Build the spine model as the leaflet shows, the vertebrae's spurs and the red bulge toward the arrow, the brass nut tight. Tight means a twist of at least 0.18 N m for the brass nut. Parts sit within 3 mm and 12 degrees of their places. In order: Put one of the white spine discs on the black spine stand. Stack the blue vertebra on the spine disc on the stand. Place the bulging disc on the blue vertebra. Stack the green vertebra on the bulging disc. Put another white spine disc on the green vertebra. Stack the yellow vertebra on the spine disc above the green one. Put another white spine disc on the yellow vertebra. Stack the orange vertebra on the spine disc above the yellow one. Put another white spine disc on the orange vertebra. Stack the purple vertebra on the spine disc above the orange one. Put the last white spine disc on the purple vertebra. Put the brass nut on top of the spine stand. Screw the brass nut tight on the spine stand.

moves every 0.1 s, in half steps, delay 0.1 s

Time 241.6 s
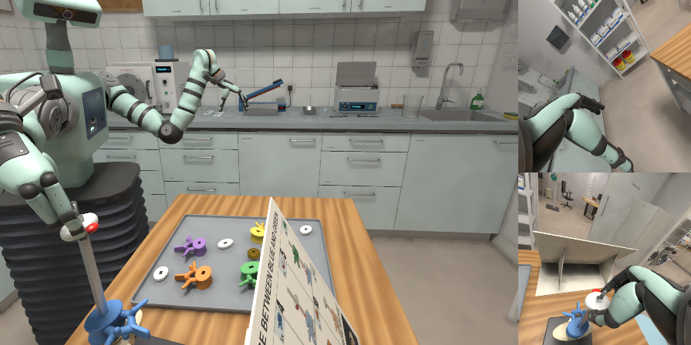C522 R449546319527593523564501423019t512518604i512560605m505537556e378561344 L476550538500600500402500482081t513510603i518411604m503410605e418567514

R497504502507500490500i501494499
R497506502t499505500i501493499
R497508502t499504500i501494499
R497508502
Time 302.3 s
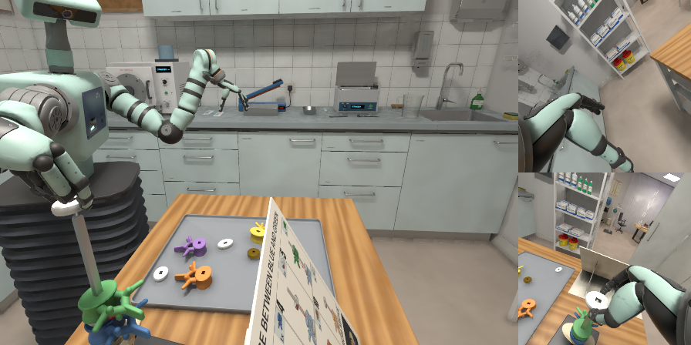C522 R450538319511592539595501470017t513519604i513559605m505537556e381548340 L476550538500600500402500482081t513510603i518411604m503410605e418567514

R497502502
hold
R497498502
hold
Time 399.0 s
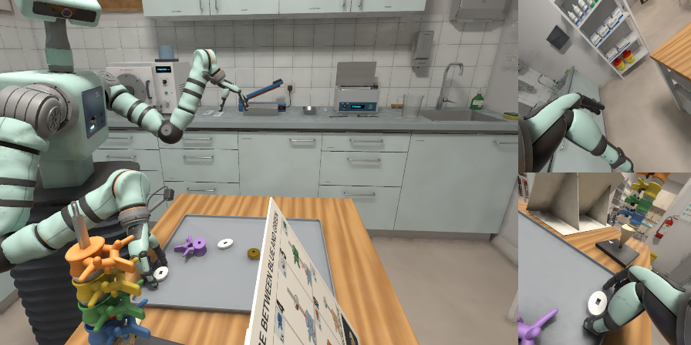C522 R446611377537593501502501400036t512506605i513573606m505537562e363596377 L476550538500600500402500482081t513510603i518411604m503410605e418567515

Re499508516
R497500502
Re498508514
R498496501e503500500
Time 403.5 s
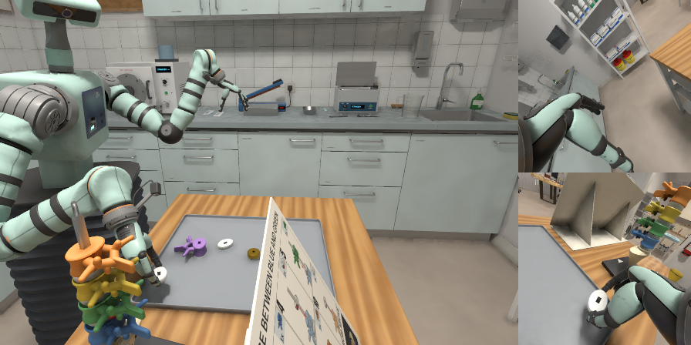C522 R450600364535593513532501405025t513514605i513566605m505537556e359582360 L476550538500600500402500482081t513510603i518411604m503410605e418567515

R509432475500488497500t500505500i500496500e512464466
R507428480500492497500m501500500
R505426484499496498500m500500501
R505426486498498497500t500504499i500495500
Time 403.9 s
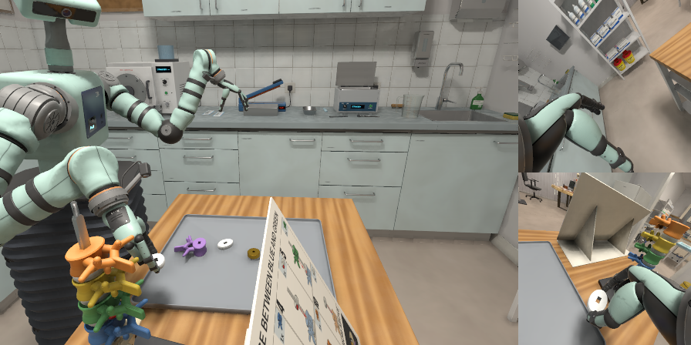C522 R452585358535592516541500409025t513515605i513566605m506537556e363574353 L476550538500600500402500482081t513510603i518411604m503410605e418567515

R504426489
R504426492499502498500
R504426492499504498500
R503426490499506498500
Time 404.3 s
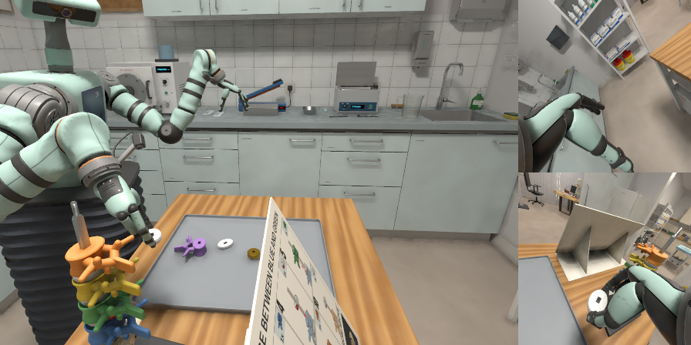C522 R454569355536592515540499408025t513514604i512566606m505537557e368564346 L476550538500600500402500482081t513510603i518411604m503410605e418567515

R501428489500506500500
R499428486500508500500e521440479
R498428481499510498500
R497430477499514498500
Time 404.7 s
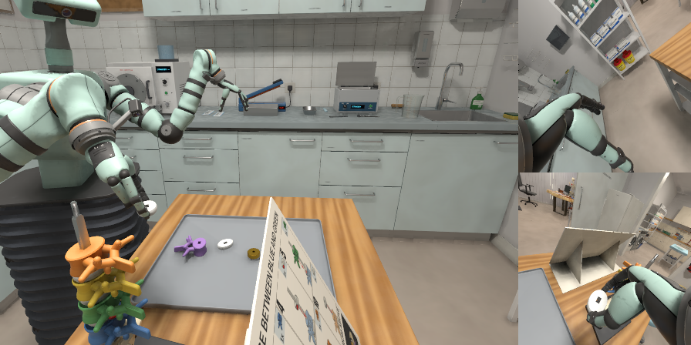C522 R455554352538592513535499406025t513514604i512566606m505537557e372550341 L476550538500600500402500482081t513510603i518411604m503410605e418567515

R496434472500516500500
R493438468500518500500
R489440460498522501500
R487446454500526503500
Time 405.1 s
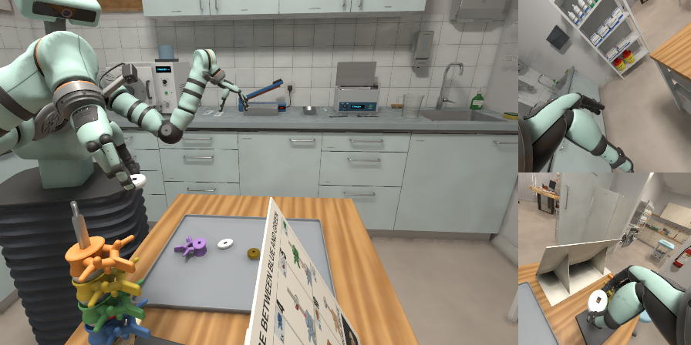C522 R454540345539592508523499403025t513514604i512566606m505537557e373536338 L476550538500600500402500482081t513510603i518411604m503410605e418567515

R486452450501528502500t500506499i501494499e490442497
R486458445501530502500t500505499i501495499e490442500
R483462442501532502500t500506499i501494499e494448502
R485472441500534503500t500507499i500493499m500500499e497460502
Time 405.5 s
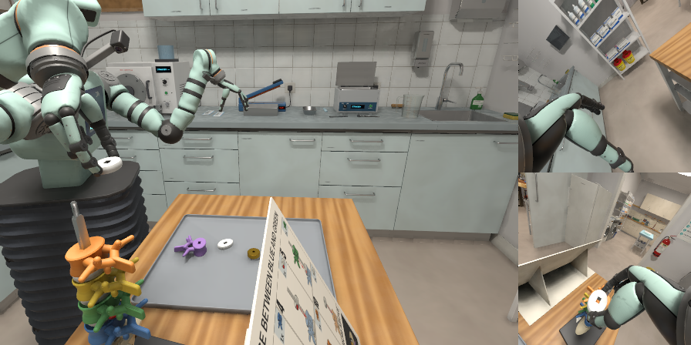C522 R451531332538592501501501400025t513514604i513565605m505537557e371524338 L476551538500600500402500482081t513510603i518411604m503410605e418567515

R484484444498532501500t500508499m500500498
R487508460500526500500t501509499i501491499
R489526476500518500500t501510499i501490499m500500498
R492528486498512501500t501508499i501492499m500501498
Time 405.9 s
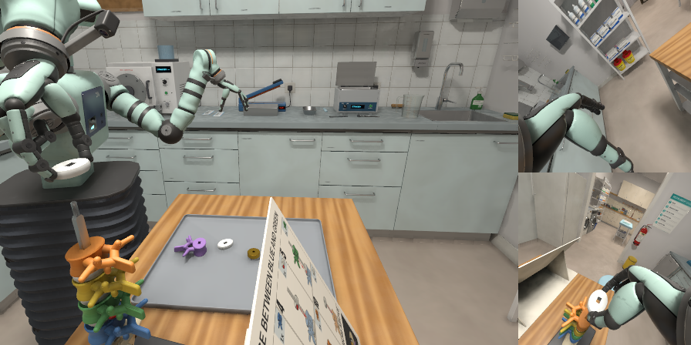C522 R449530321537593494480502402024t513515604i513565605m505537555e371521338 L476550538500600500402500482081t513510603i518411604m503410605e418567515

R495520494497508500500t500505500i500495500m500501499
R497510500t500504500i500496500m500500501
R497500502500500500500i501496500m500499502
Rm500499502
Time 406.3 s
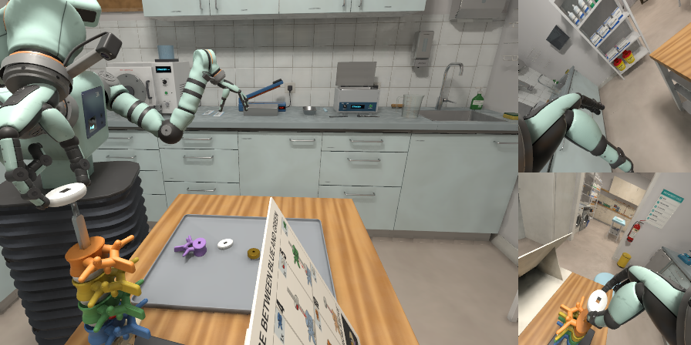C522 R448535319536593491475501403025t513514605i512566605m505537554e370522338 L476550538500600500402500482081t513510603i518411604m503410605e418567515

Rm500500502
hold
R498498504500502500500
R499498506
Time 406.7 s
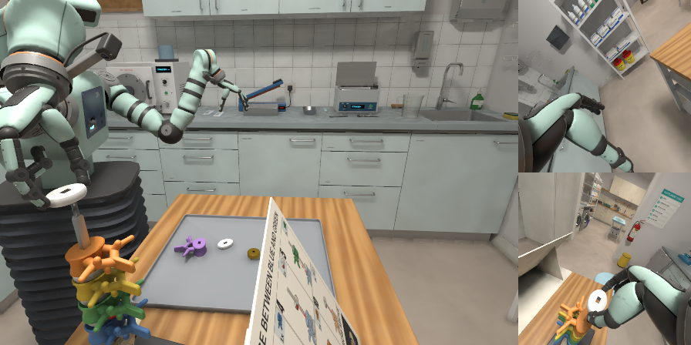C522 R448535320536593492475501403025t513514605i513566606m505537556e370522338 L476550538500600500402500482081t513510603i518411604m503410605e418567515

R499500506500502500500
R499500506500504500500
R500500503
R498500501
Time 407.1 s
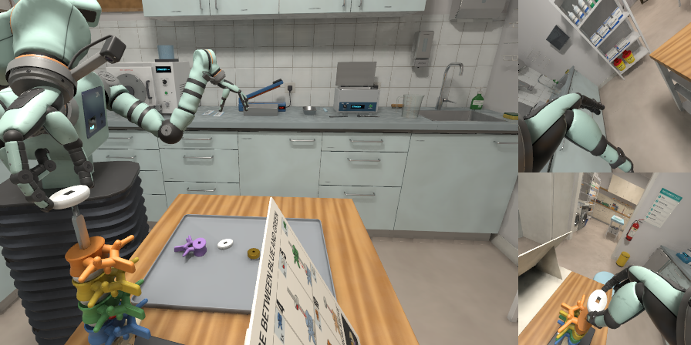C522 R449535320536593491473501404025t513514605i513566606m505537556e371521338 L476550538500600500402500482081t513510603i518411604m503410605e418567515

R497500502
R497500502
R497500502
hold
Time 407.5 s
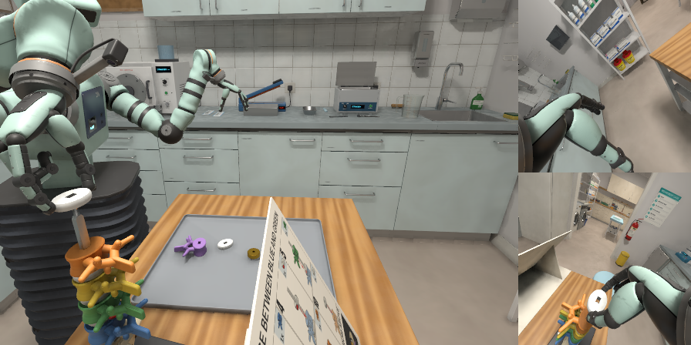C522 R449536320536593491473501404025t513514605i513566606m505537556e370521338 L476550538500600500402500482081t513510603i518411604m503410605e418567515

hold
R497498502
hold
R497498502
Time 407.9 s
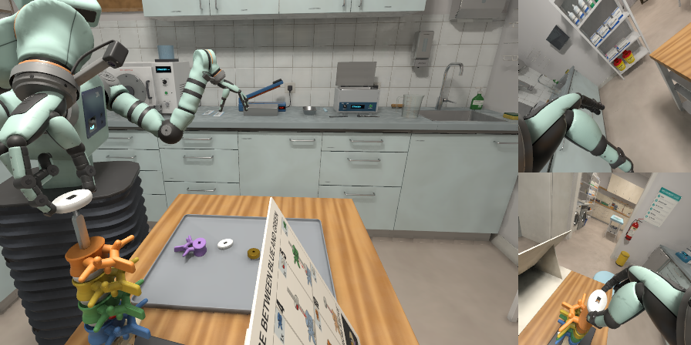C522 R449537320536593491473501404025t513514605i513566606m505537556e370521338 L476550538500600500402500482081t513510603i518411604m503410605e418567515

hold
R496498501
hold
R497498502
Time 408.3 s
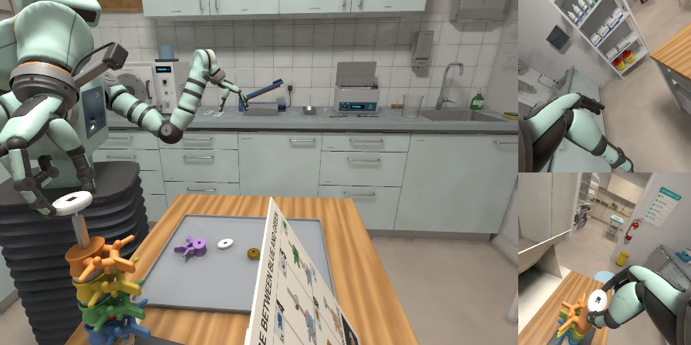C522 R449537320536593491473501404025t513514605i513566606m505537556e370522338 L476550538500600500402500482081t513510603i518411604m503410605e418567515

R498500504t502505499
R497500502
R498500501
R498500501
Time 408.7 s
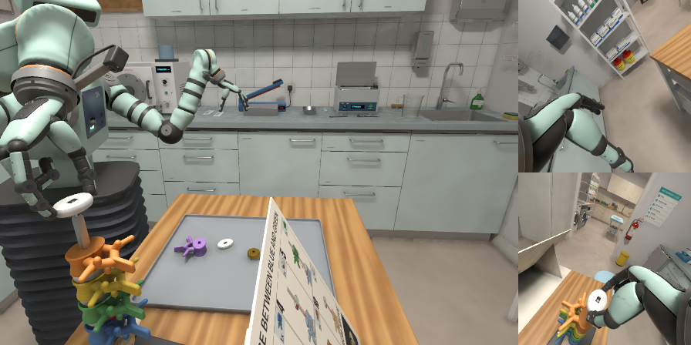C522 R449538320536593491473501404025t514514604i513566606m505537556e370522338 L476550538500600500402500482081t513510603i518411604m503410605e418567515

R497502502
R497502502
Rt499504500
hold
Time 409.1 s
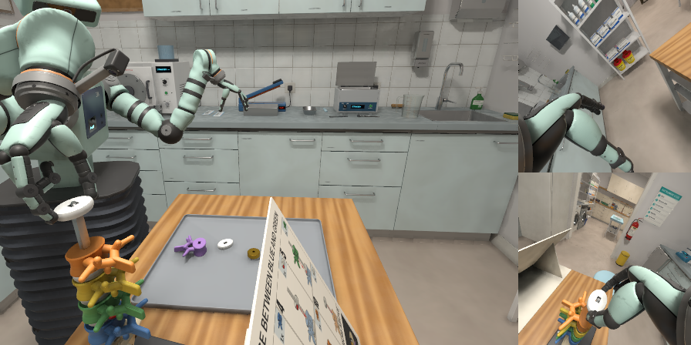C522 R449539320536593491473501404025t514514604i513566606m505537556e370522338 L476550538500600500402500482081t513510603i518411604m503410605e418567515

hold
R497498502
R497500502
R497500502
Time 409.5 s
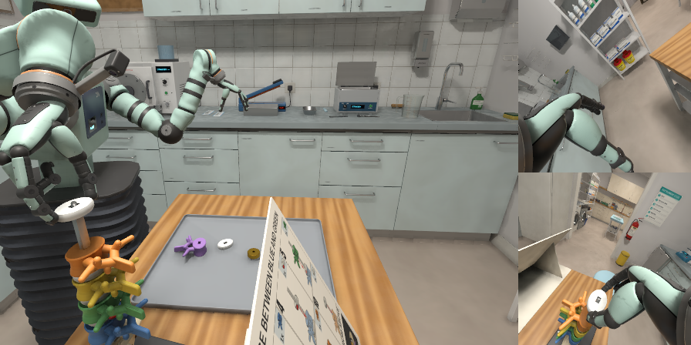C522 R449539320536593491473501404025t513514605i513566606m505537556e370522338 L476550538500600500402500482081t513510603i518411604m503410605e418567515

R497500502
R497500502
R498502501
R498502501
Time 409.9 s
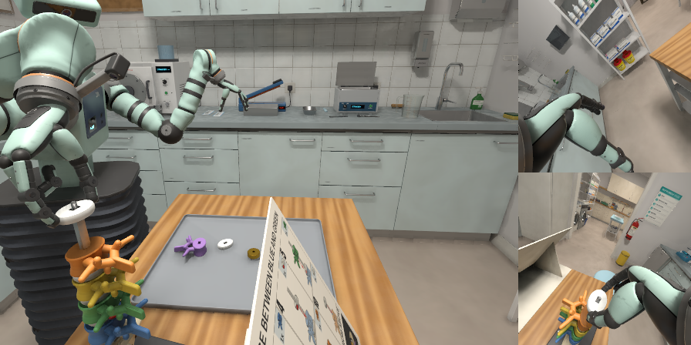C522 R449540320536593491473501404025t513514605i513566606m505537556e370523338 L476550538500600500402500482081t513510603i518411604m503410605e418567515

R497500502
R497500502
R497502502
R497502502
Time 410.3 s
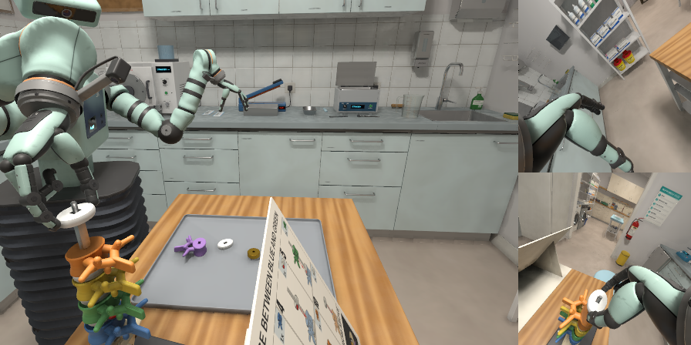C522 R449541320536593491473501404025t513514605i513566606m505537556e369523338 L476550538500600500402500482081t513510603i518411604m503410605e418567515

R497502502
R497502502
hold
R497502502t502505499i500496499
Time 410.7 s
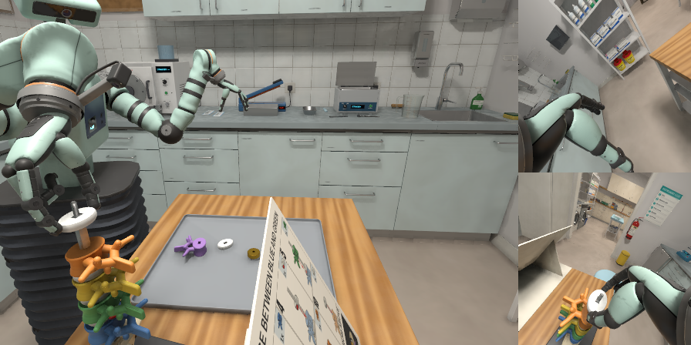C522 R449543320536593491473501404025t513514605i513566606m505537556e369524338 L476550538500600500402500482081t513510603i518411604m503410605e418567515

R497506502
R496508501
R497508502
R498506501
